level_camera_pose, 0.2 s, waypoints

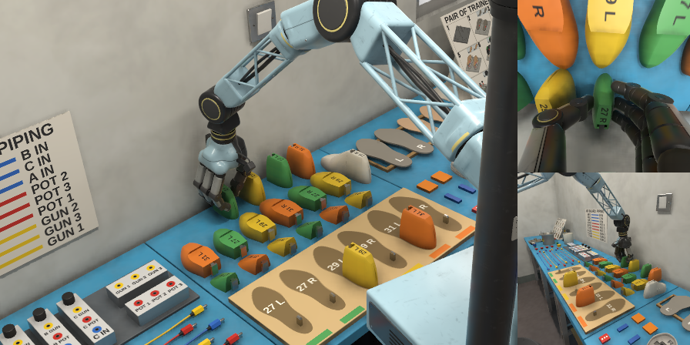R -175 1010 1534, -9 99 11, -76 0 -65, 30, tips 0 -27 175, 30 20 177, 0 26 178, -30 24 178. Camera 1067, -5 53 85, 100 9 0
R456752633491599511424500435030t500500500i500500500m500500500r500500500

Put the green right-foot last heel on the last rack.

R456752633491599511424500435015t500521492i500492497m500485495r500487496
